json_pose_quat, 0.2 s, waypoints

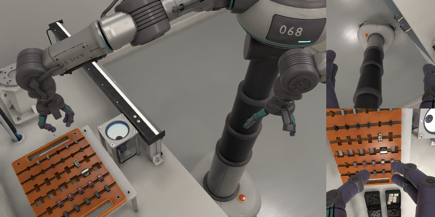R 325 -503 320, 0 0 -100, -71 71 0, 21, tips 0 -16 96, 8 16 97, -8 16 97. L 274 -28 333, 0 0 -100, 0 -100 0, 83, tips 0 50 96, 8 -49 97, -8 -49 97. Camera 682 -214 857, -63 -8 -77, -14 99 0
{"right": {"position": [0.325, -0.503, 0.320], "rotation": [0.001, 0.382, -0.924, 0.000], "gripper": 0.021, "thumb": [0.000, -0.016, 0.096], "index": [0.008, 0.016, 0.097], "middle": [-0.008, 0.016, 0.097]}, "left": {"position": [0.274, -0.028, 0.333], "rotation": [0.000, -1.000, 0.000, 0.000], "gripper": 0.083, "thumb": [0.000, 0.050, 0.096], "index": [0.008, -0.049, 0.097], "middle": [-0.008, -0.049, 0.097]}}

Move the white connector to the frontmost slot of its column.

{"right": {"position": [0.325, -0.503, 0.296]}, "left": {"position": [0.275, -0.028, 0.309]}}
